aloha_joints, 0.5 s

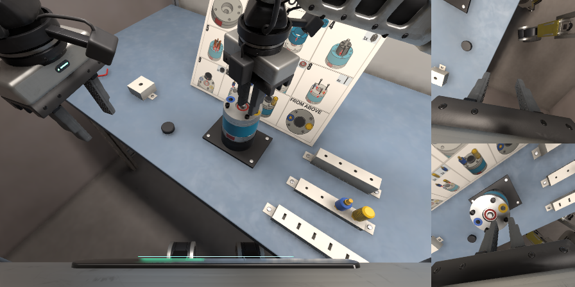R joints 86 27 -77 111 -90 101 136, 378 -64 165, 0 0 -100, -80 -60 0, 21. L joints 106 59 -92 132 -75 94 -38, 313 199 195, 0 0 -100, -93 36 0, 50. Torso joints 380. Base. Head 0 57. Camera 110 0 440, 54 0 -84, 0 -100 0
[1.853, 1.038, -1.597, 2.309, -1.317, 1.634, -0.664, 0.46, 1.494, 0.477, -1.350, 1.931, -1.574, 1.769, 2.369, 0.19, 0.380, 0.000, 0.000, 0.000, 0.000, 0.999]

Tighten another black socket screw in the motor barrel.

[1.850, 1.039, -1.600, 2.312, -1.322, 1.630, -0.663, 0.46, 1.530, 0.470, -1.396, 1.883, -1.561, 1.730, 1.978, 0.16, 0.382, 0.000, 0.000, 0.000, 0.000, 0.998]
